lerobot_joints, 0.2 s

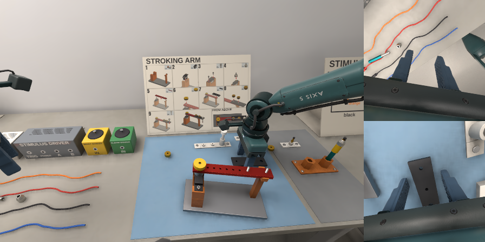R joints -58 144 33 102 -67 52 -40, 456 -249 865, -1 0 -100, 100 -9 -1, 58. L joints 106 72 -85 120 105 -104 -3, 362 306 1043, 1 -1 -100, -80 -60 0, 40. Torso joints 360. Base. Head -6 37. Camera 116 -9 1302, 79 -8 -60, -10 -100 0
{"right_j1.pos": -58.3, "right_j2.pos": 143.5, "right_j3.pos": 32.5, "right_j4.pos": 102.4, "right_j5.pos": -67.1, "right_j6.pos": 51.6, "right_j7.pos": -40.1, "right_grip.pos": 53, "left_j1.pos": 105.7, "left_j2.pos": 71.8, "left_j3.pos": -84.5, "left_j4.pos": 119.9, "left_j5.pos": 104.6, "left_j6.pos": -104.4, "left_j7.pos": -3.0, "left_grip.pos": 37, "t1.pos": 360.2, "forward.pos": 0.0, "left.pos": 0.0, "turn_left.pos": 0.0, "pan.pos": -5.7, "tilt.pos": 37.2}

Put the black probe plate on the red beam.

{"right_j1.pos": -58.3, "right_j2.pos": 143.5, "right_j3.pos": 32.5, "right_j4.pos": 102.4, "right_j5.pos": -67.1, "right_j6.pos": 51.6, "right_j7.pos": -40.1, "right_grip.pos": 16, "left_j1.pos": 105.7, "left_j2.pos": 71.8, "left_j3.pos": -84.6, "left_j4.pos": 119.9, "left_j5.pos": 104.6, "left_j6.pos": -104.3, "left_j7.pos": -3.0, "left_grip.pos": 37, "t1.pos": 360.2, "forward.pos": 0.0, "left.pos": 0.0, "turn_left.pos": 0.0, "pan.pos": -5.8, "tilt.pos": 37.2}
